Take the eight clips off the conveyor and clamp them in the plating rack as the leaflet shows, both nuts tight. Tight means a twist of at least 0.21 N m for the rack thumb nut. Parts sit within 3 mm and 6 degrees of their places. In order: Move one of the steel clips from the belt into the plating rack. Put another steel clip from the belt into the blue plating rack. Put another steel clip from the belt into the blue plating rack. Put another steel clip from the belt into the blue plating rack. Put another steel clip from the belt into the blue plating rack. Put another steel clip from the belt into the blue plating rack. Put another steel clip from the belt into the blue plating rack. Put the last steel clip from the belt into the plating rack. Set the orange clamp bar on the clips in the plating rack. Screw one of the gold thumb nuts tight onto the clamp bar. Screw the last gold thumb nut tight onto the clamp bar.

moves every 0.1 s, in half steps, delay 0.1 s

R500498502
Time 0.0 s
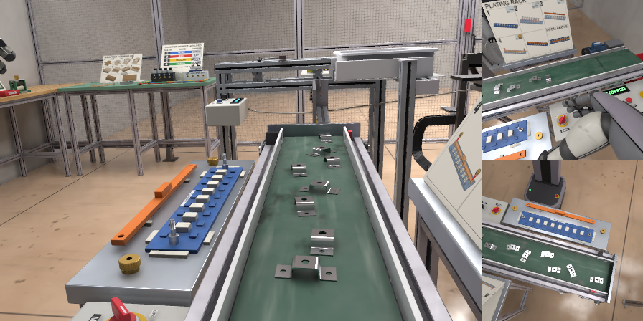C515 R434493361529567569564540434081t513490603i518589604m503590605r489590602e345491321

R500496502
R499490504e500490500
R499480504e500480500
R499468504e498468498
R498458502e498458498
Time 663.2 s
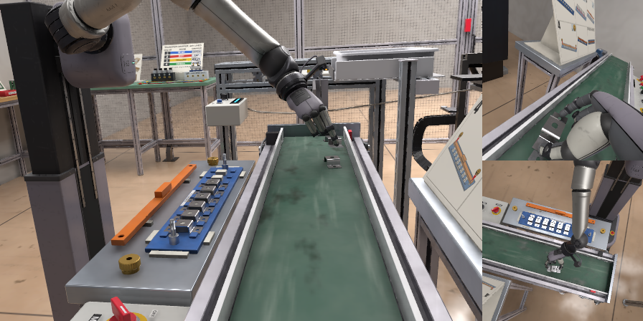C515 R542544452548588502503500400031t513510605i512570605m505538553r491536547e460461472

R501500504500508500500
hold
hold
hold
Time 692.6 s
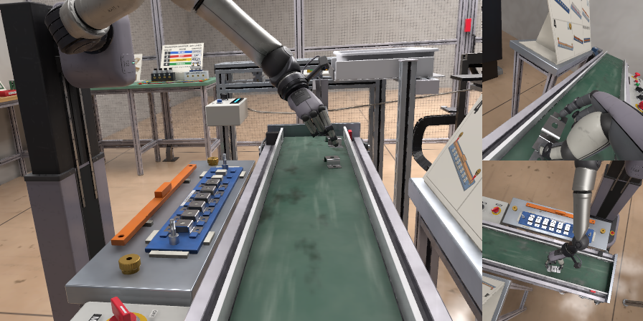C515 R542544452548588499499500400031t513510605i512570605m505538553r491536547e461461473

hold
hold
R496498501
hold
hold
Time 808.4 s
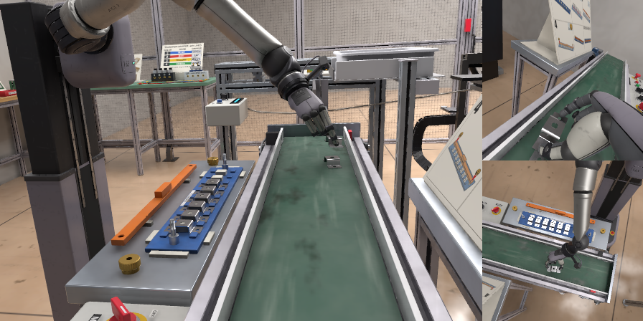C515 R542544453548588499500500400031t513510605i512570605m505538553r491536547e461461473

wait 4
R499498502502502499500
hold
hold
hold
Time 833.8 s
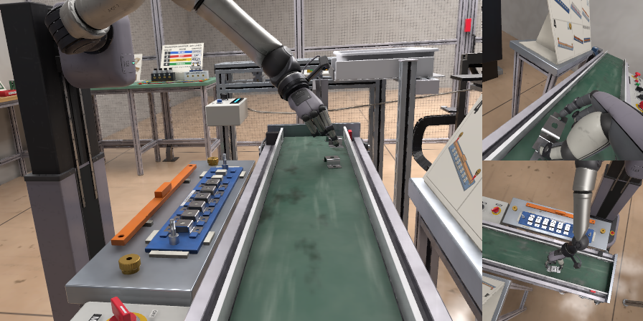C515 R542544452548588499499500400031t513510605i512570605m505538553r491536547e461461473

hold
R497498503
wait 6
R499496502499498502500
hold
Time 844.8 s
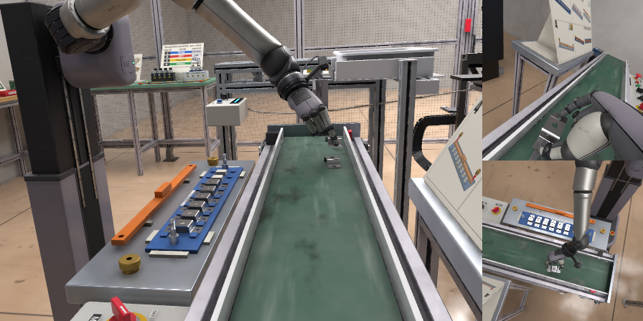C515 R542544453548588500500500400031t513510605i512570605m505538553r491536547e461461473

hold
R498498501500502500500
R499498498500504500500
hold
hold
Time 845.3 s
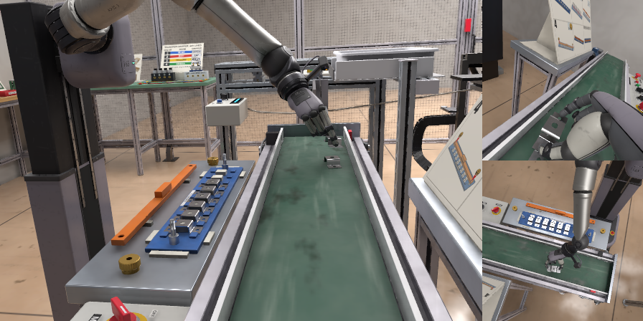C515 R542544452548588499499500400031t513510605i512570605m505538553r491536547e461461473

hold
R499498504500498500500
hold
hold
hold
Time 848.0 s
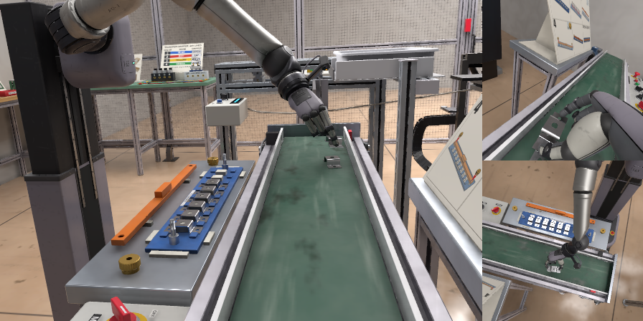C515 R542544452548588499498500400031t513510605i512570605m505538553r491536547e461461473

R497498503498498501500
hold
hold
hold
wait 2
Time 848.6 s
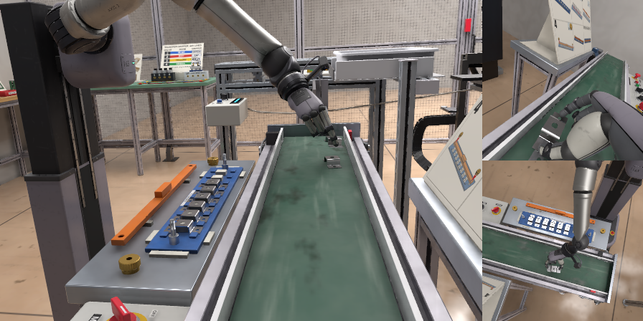C515 R542544452548588499499500400031t513510605i512570605m505538553r491536547e461461473

hold
hold
R498496501501500498500
hold
hold
R499498502
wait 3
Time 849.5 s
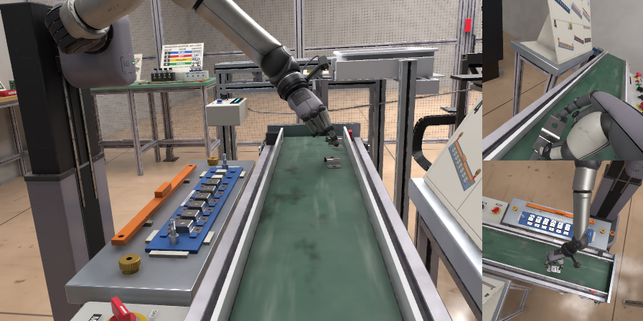C515 R542544452548587500499500400031t513510605i512570605m505538553r491536547e461461473

hold
R499498502498502501500
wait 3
R499496502500498500500
hold
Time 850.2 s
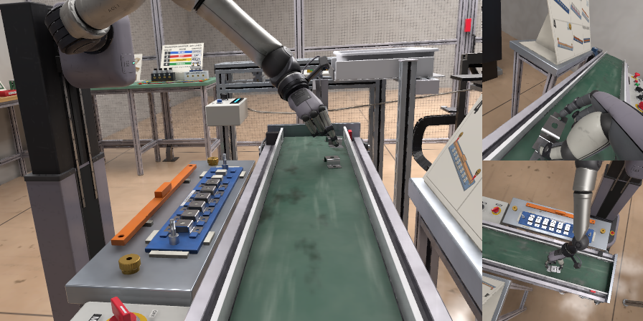C515 R542544452548588499499500400031t513510605i512570605m505538553r491536547e461461473

hold
hold
R497498503
R497498503500502500500
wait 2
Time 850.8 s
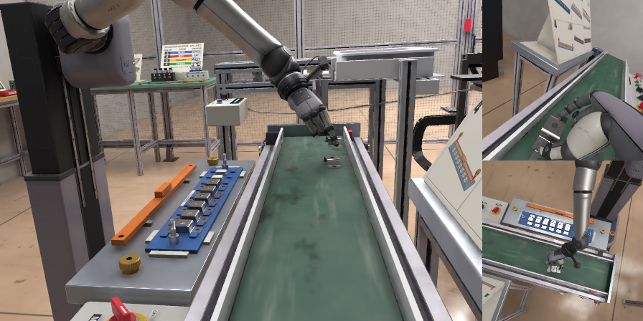C515 R542544452548588499499500400031t513510605i512570605m505538553r491536547e461461473

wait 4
R501498504
hold
hold
R499496502
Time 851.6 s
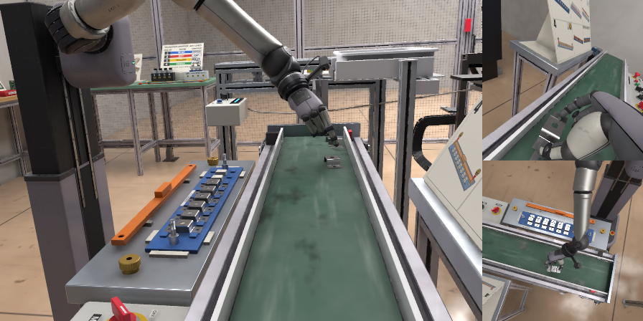C515 R542544453548588499499500400031t513510605i512570605m505538553r491536547e461461473

hold
hold
hold
R498498501500502500500
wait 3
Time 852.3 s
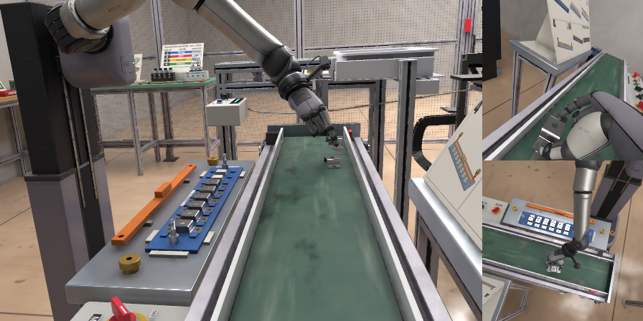C515 R542544452548588499498500400031t513510605i512570605m505538553r491536547e461461473

hold
R497496505500498500500
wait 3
R498498501
hold
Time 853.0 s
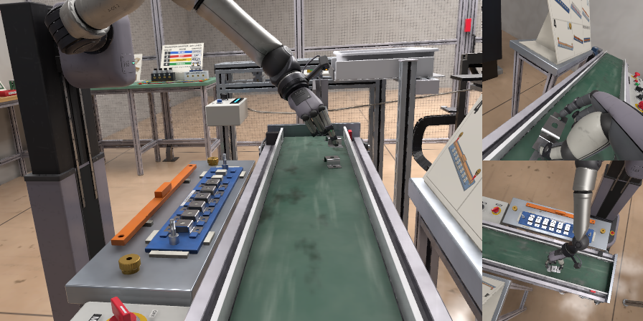C515 R542544453548588499499500400031t513510605i512570605m505538553r491536547e461461473

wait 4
R501496502
hold
hold
hold
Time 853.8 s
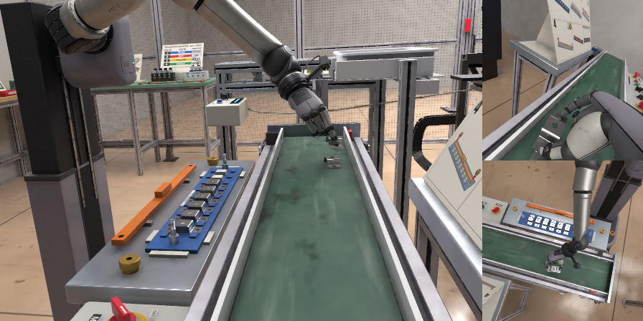C515 R542544452548588499499500400031t513510605i512570605m505538553r491536547e461461473

R497498503498498501500
hold
R497498503
hold
hold
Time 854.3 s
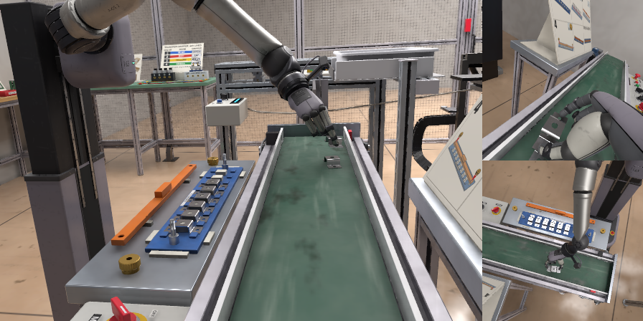C515 R542544452548588499500499400031t513510605i512570605m505538553r491536547e461461473

hold
R497498505
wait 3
R499496502501498498500
hold
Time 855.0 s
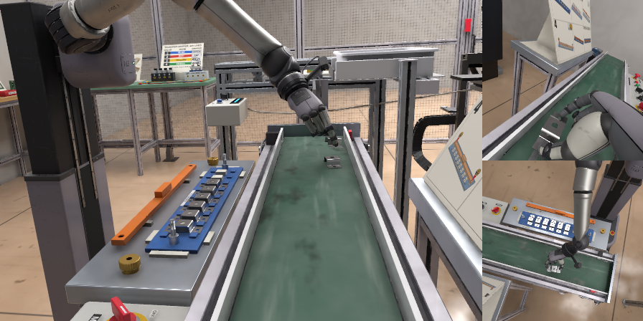C515 R542544453548588499499499400031t513510605i512570605m505538553r491536547e461461473

hold
hold
R500498500500502500500
R500498500500504500500
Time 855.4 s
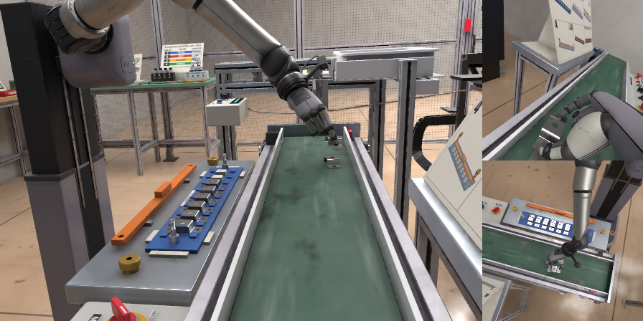C515 R542544453548587500500500400031t513510605i512570605m505538553r491536547e461461473

hold
R499498502
R499498502498502501500
hold
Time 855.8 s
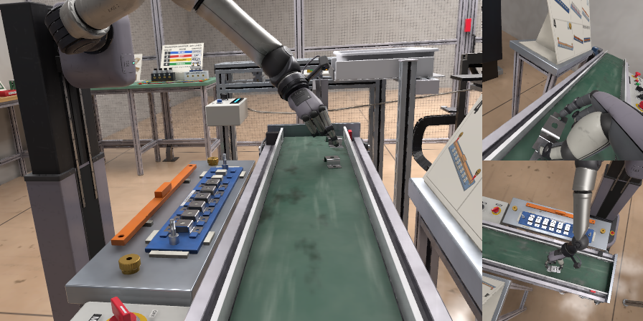C515 R542544452548588499499500400031t513510605i512570605m505538553r491536547e461461473

hold
R499498502500498500500
R497498503500496500500
R497496503
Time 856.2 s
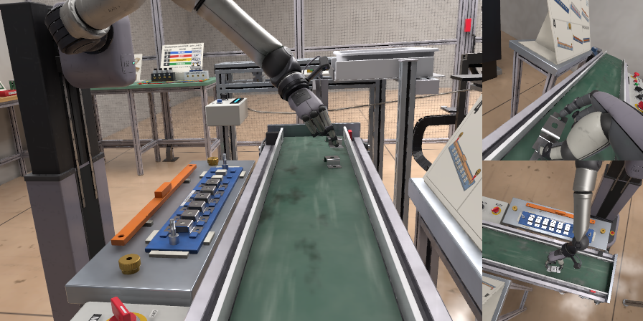C515 R542544452548588499499500400031t513510605i512570605m505538553r491536547e461461473

R497496503500498500500
hold
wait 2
R501498502500502500500
hold
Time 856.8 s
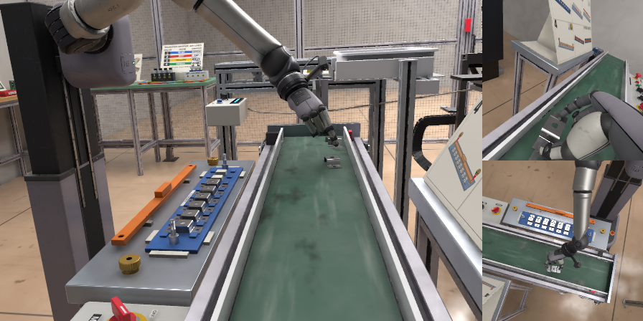C515 R542544452548588500500500400031t513510605i512570605m505538553r491536547e461461473

hold
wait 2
R497496505
hold
R497496503500502500500
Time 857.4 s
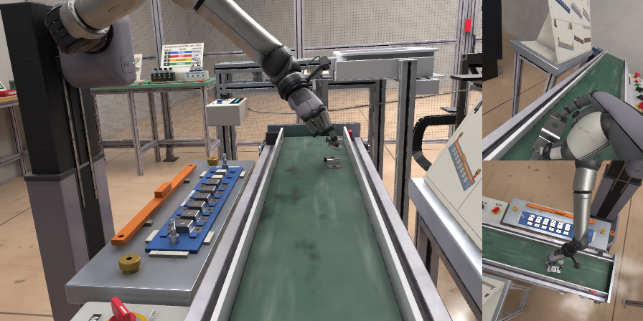C515 R542544452548588500499500400031t513510605i512570605m505538553r491536547e461461473

hold
hold
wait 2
R501498502
hold
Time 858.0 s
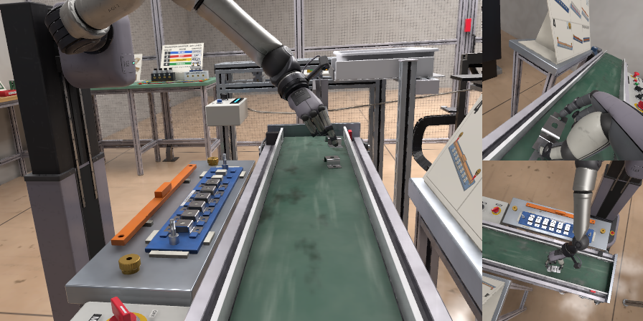C515 R542544453548588499498500400031t513510605i512570605m505538553r491536547e461461473

hold
hold
hold
R497496503499500498500
R497496503499498498500
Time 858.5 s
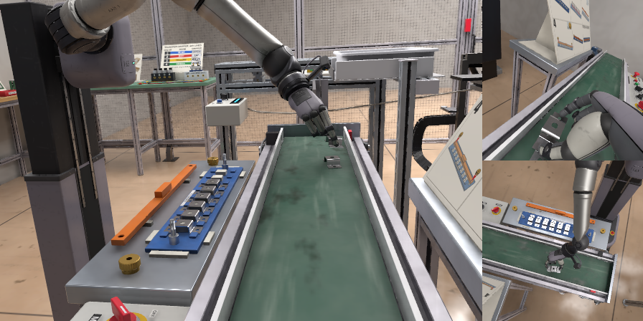C515 R542544452548588499498500400031t513510605i512570605m505538553r491536547e461461473

hold
R499498502
hold
hold
hold
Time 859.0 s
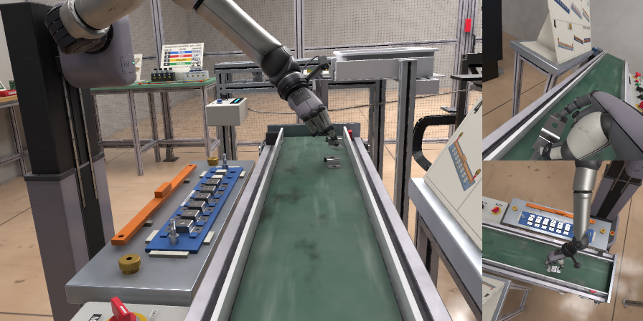C515 R542544453548588500499500400031t513510605i512570605m505538553r491536547e461461473

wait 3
R497496503498498501500
R497496503498496501500
hold
R498498501
hold
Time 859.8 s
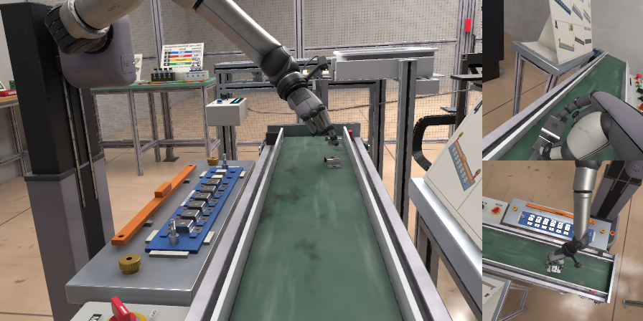C515 R542544453548588500501499400031t513510605i512570605m505538553r491536547e461461473

hold
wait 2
R499498502500502500500
hold
hold
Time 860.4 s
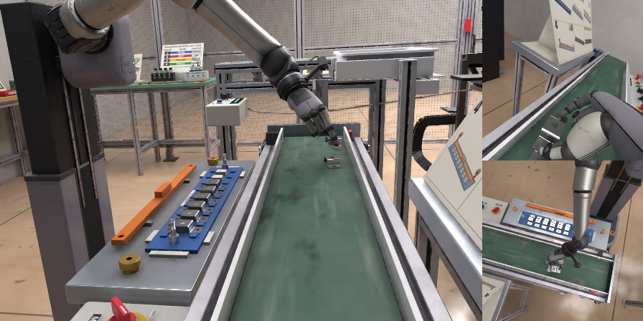C515 R542544452548588500500499400031t513510605i512570605m505538553r491536547e461461473

hold
R499496504500502500500
hold
hold
hold
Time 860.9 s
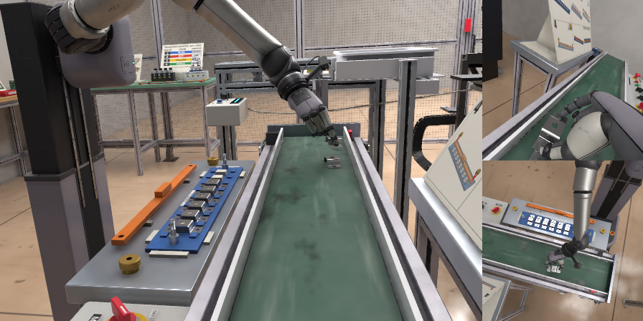C515 R542544453548588499499500400031t513510605i512570605m505538553r491536547e461461473

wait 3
R498498501502500499500
hold
R498498501500498500500
hold
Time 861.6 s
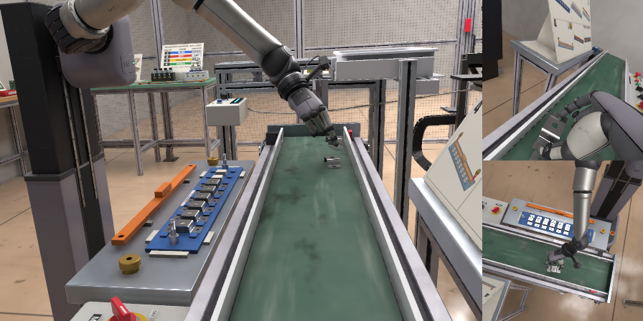C515 R542544452548588500499501400031t513510605i512570605m505538553r491536547e461461473

hold
R499496502500500500500
hold
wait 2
R499498502500502500500
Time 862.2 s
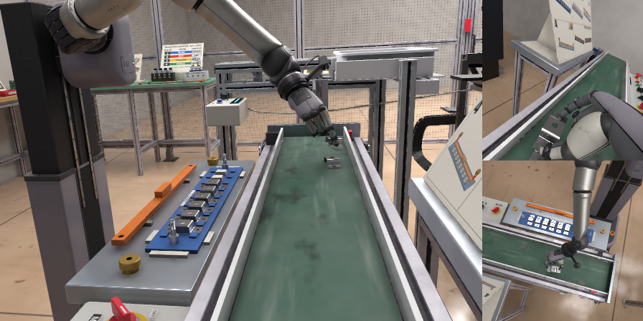C515 R542544452548588500500500400031t513510605i512570605m505538553r491536547e461461473

hold
hold
hold
R497498503500498500500
hold
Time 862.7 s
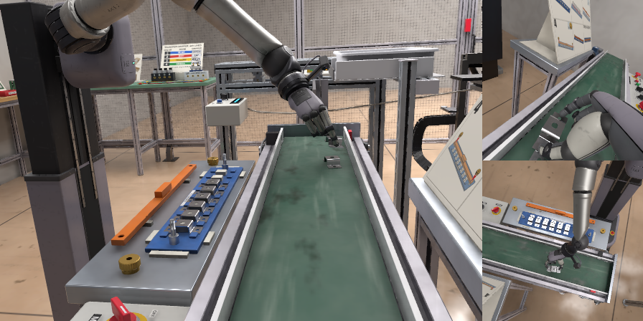C515 R542544452548588500499500400031t513510605i512570605m505538553r491536547e461461473

hold
R497496503498498499500
hold
hold
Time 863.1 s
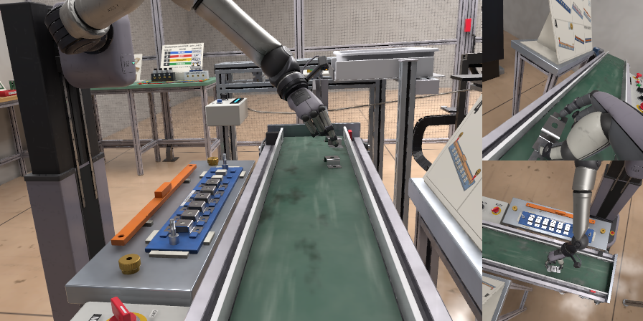C515 R542544452548588500500500400031t513510605i512570605m505538553r491536547e461461473

R499498502500500500500
hold
hold
R499498502500504500500
R501498502500506500500
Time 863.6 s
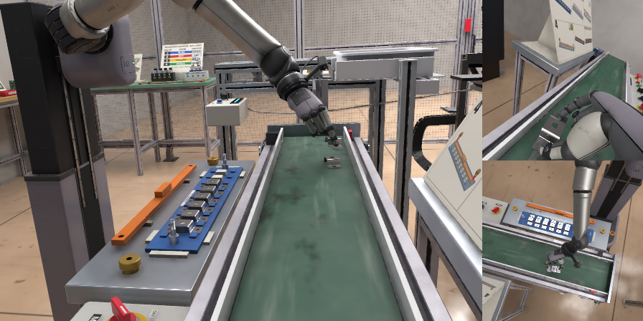C515 R542544452548588500501500400031t513510605i512570605m505538553r491536547e461461473

R501498502500506500500
hold
hold
hold
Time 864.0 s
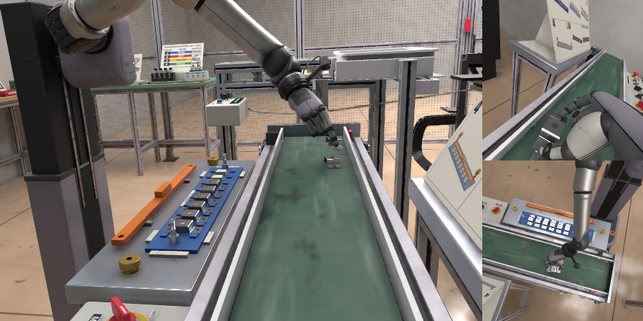C515 R542544452548588499497500400031t513510605i512570605m505538553r491536547e461462473

R497496505500498500500
R497496505500496500500
hold
hold
hold
